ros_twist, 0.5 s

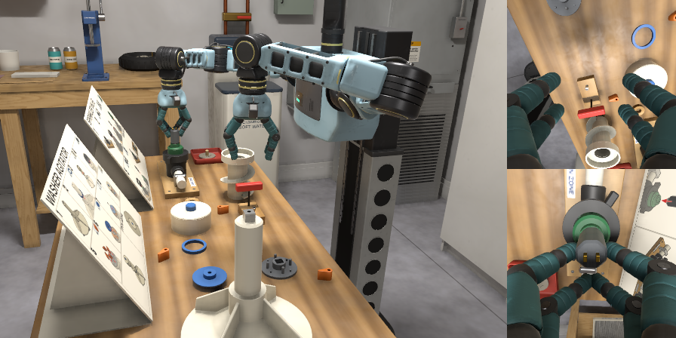R 496 -139 154, 0 0 -100, 100 8 0, 21, tips 19 -18 130, 19 19 130, -19 5 130, -19 -5 130. L 370 299 229, 0 0 -100, 97 -25 0, 59, tips 19 38 131, 19 -38 131, -19 -38 131, -19 38 131. Base. Camera 636 1230 568, -26 -89 -37, -96 27 2

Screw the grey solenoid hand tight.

right_twist: {linear: {x: -0.014, y: 0.002, z: 0.000}, angular: {x: 0.00, y: -0.02, z: -0.70}}
right_gripper: {position: 0.006}
right_thumb: {thumb_x: 0.000, thumb_y: 0.000, thumb_z: 0.000}
right_index: {index_x: 0.000, index_y: 0.000, index_z: -0.002}
right_middle: {middle_x: 0.000, middle_y: 0.000, middle_z: 0.000}
right_ring: {ring_x: 0.000, ring_y: 0.000, ring_z: 0.000}
left_twist: {linear: {x: 0.000, y: 0.000, z: 0.000}, angular: {x: 0.00, y: 0.00, z: 0.00}}
left_gripper: {position: 0.060}
left_thumb: {thumb_x: 0.000, thumb_y: 0.000, thumb_z: 0.000}
left_index: {index_x: 0.000, index_y: 0.000, index_z: 0.000}
left_middle: {middle_x: 0.000, middle_y: 0.000, middle_z: 0.000}
left_ring: {ring_x: 0.000, ring_y: 0.000, ring_z: 0.000}
cmd_vel: {linear: {x: 0.000, y: 0.000}, angular: {z: 0.000}}
